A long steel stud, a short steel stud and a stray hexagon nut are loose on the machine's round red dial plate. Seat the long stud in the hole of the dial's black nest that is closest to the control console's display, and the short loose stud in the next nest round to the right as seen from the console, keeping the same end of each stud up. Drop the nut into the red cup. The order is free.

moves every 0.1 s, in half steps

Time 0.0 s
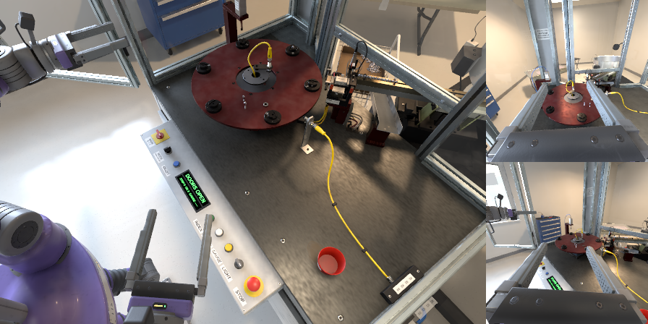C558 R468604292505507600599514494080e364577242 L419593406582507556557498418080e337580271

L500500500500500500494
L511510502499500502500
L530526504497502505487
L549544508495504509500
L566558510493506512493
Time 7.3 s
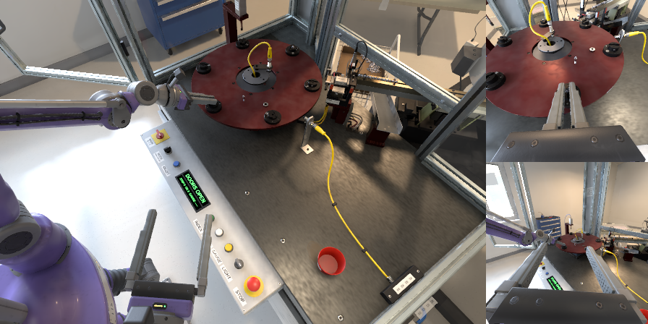C558 R468604292505507600599514494080e364577242 L467665419572555541550499413015e365578329

hold
hold
hold
hold
L514484504500502500503
L530470508500504500505
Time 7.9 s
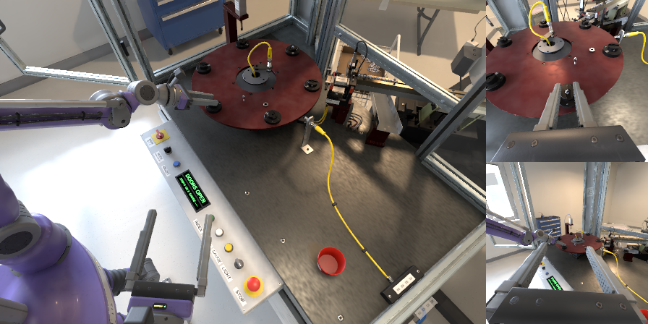C558 R468604292505507600599514494080e364577242 L468664420573555541549499413026e365578328

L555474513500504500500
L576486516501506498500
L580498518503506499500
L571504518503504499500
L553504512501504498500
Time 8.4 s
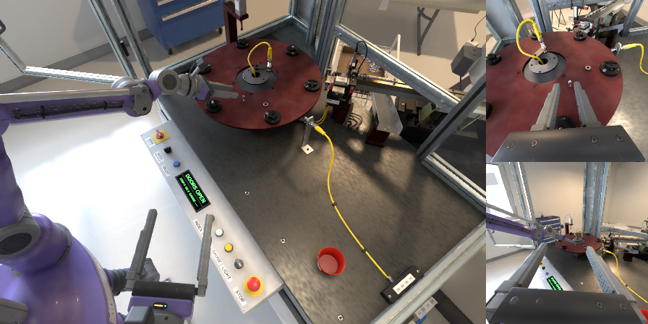C558 R469604292505507600599514494080e364577242 L486661424575555538546500411028e374583335

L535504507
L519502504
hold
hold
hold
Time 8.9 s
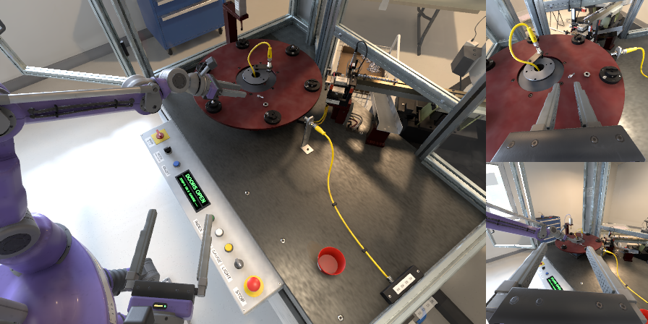C558 R468604292505507600599514494080e364577242 L491662425575554537544500410028e377585337

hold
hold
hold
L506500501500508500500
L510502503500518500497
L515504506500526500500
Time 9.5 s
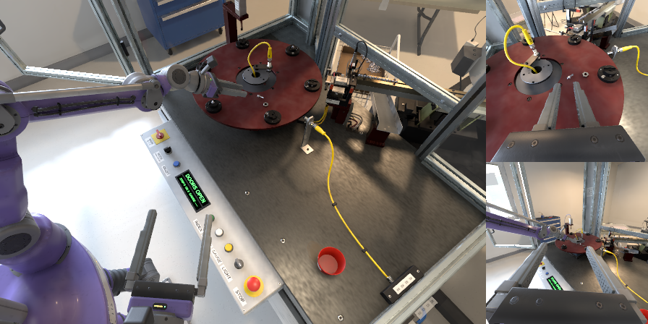C558 R468604292505507600599514494080e364577242 L493662425578554531536500407025e377586339

L519506507499532497500
L521504508499534497500
L521504508499534497500
L519504507499536497500
L519504507499536497500
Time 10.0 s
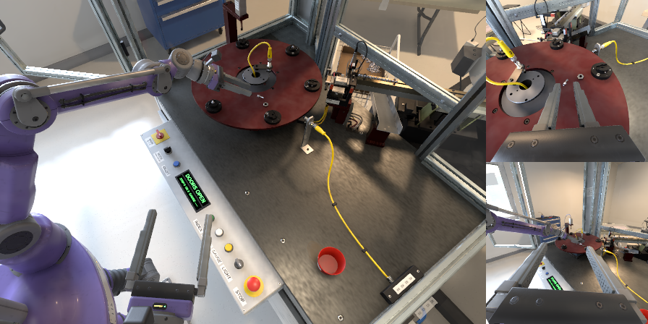C558 R468604292505507600599514494080e364577242 L498663427585553504505499400025e382595349

L519504507501534498500
L519506507501534498500
L519504507499536497500
L517504507499534497500
L515504506499532497500
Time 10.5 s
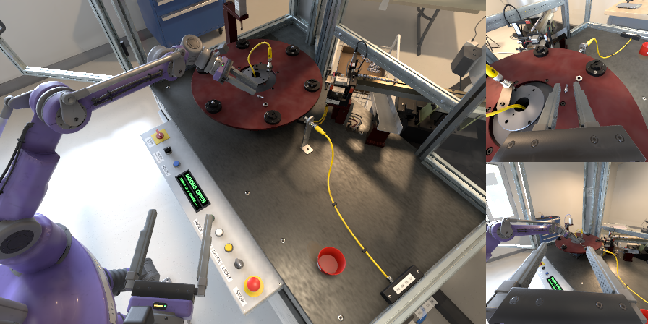C558 R468604292505507600599514494080e364577242 L503664429583551477473500404025e388610362

L513504505499528497500
L510504503499520497500
L506502501501512498500
L502500501500506500500
hold
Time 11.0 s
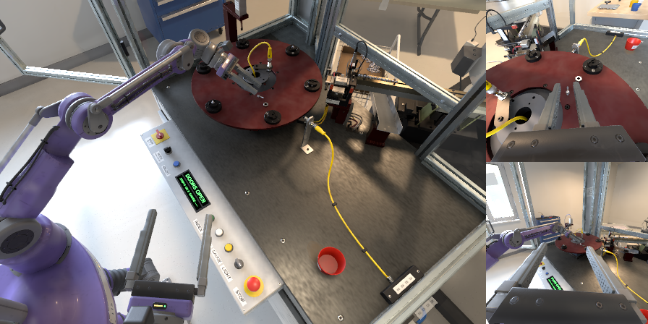C558 R468604292505507600599514494080e364577242 L505665430579550465460500409025e392626369

hold
hold
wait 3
L505514499500500500495
L509528496500500500493
L509532496
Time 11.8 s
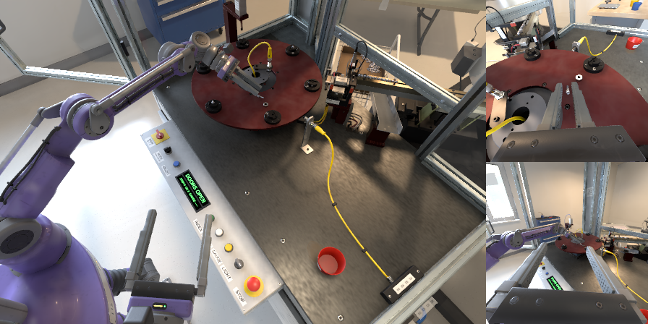C558 R468604292505507600599514494080e364577242 L506668429579550465460500408018e393627369

L506528497
L504518498
hold
L501500498
L501500498500500500482
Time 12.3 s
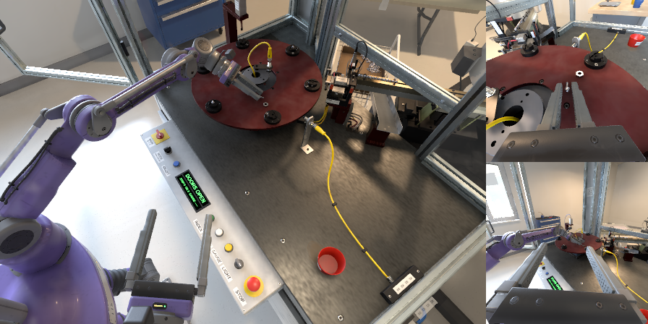C558 R468604292505507600599514494080e364577242 L507671429579550465460500408018e393628369

hold
hold
hold
hold
hold
L492492498504502505500
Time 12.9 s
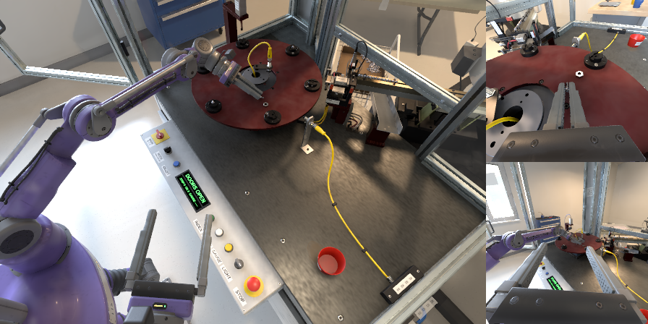C558 R468604292505507600599514494080e364577242 L507671429579550465460500408007e393628369

L483486493508504509500
L475480488515508518500
L468476484519510523500
L464478482523510525500
L464482482523512525500
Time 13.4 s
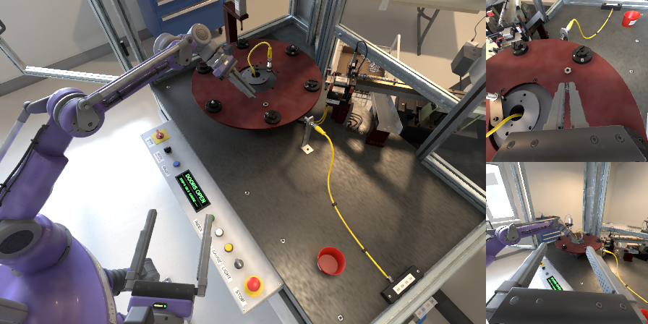C558 R468604292505507600599514494080e364577242 L499666425566569469452507413007e392618365

L468486484522512526500
L471492486522510526500
L474496485522510526500
L474498485522512526500
L476500486523512525500
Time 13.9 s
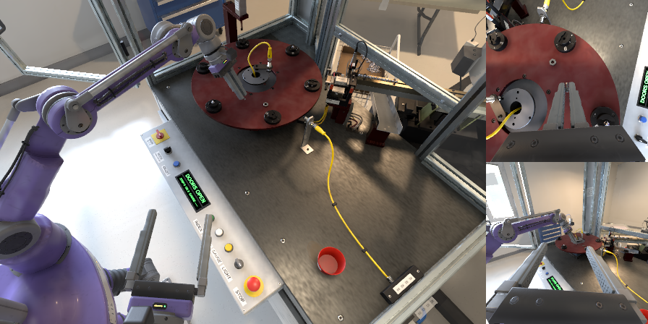C558 R468604292505507600599514494080e364577242 L491664421544588480441511420007e392611359

L478500487523510525500
L482502487522510526500
L483504490522510526500
L485504489523512525500
L485504489523512525500
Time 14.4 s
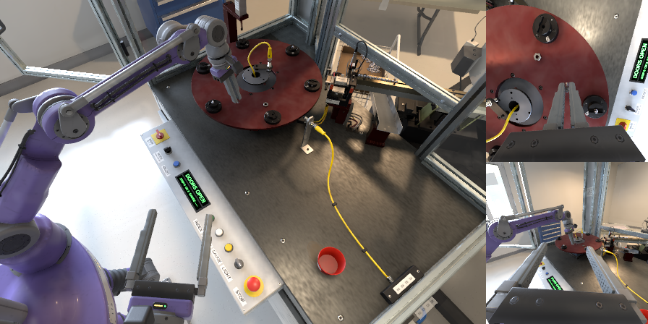C558 R468604292505507600599514494080e364577242 L486665418521598496430512430007e395608353

L487504490522510526500
L489504491522510526500
L492504493523510525500
L494504494523510525500
L495502493522512526500
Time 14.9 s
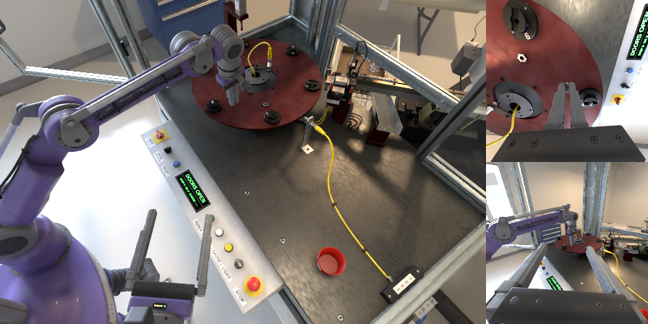C558 R468604292505507600599514494080e364577242 L484666416498599516421508439007e399608347

L497502494522512526500
L498502496523510525500
L499502497523510525500
L500502496518508520500
L501500498513506514500
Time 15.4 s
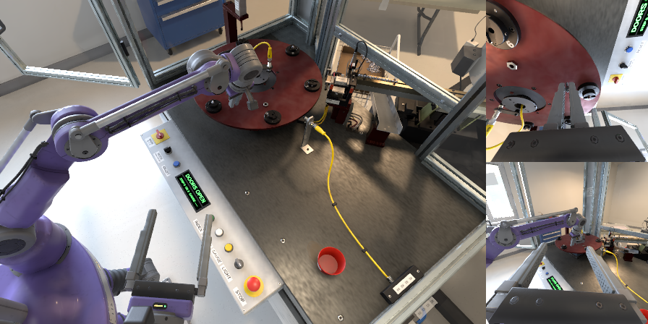C558 R468604292505507600599514494080e364577242 L483666414480591535415502448007e405611342

hold
hold
hold
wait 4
L500508500501500498500
L500514500502500497500
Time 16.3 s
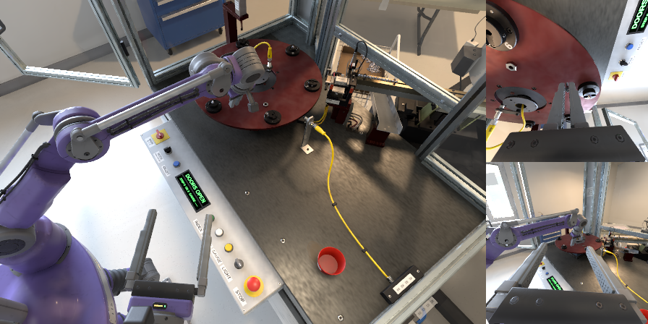C558 R468604292505507600599514494080e364577242 L483667415479591537414501448007e405611342

L500516500
L500514500
L500510500
L500506500
L500504500
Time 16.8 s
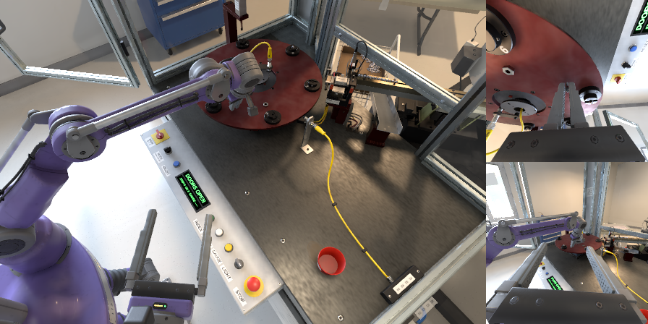C558 R468604292505507600599514494080e364577242 L483670415480591537414503448007e405610341

L500504500
hold
L500502500500500500520
hold
hold
hold
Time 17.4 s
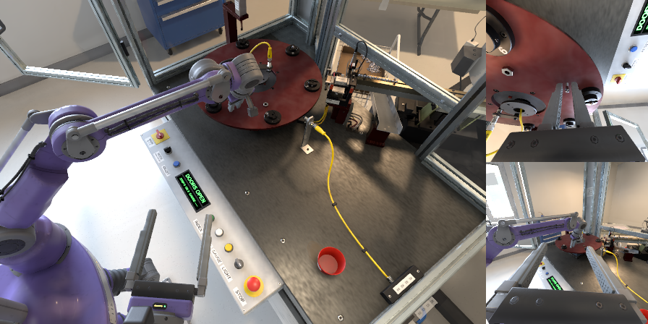C558 R468604292505507600599514494080e364577242 L483671415480591537414503448024e405610341

hold
hold
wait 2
L500490500
L500478500499498497500
L500470500497492489500
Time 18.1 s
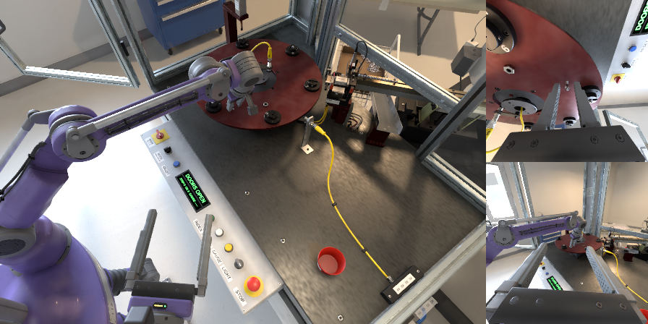C558 R468604292505507600599514494080e364577242 L484668415481591537415503448027e404610342

L498470499493484480500
L497476501492480474500
L499484502493478473500
L500490500493478473500
L499492502492478474500
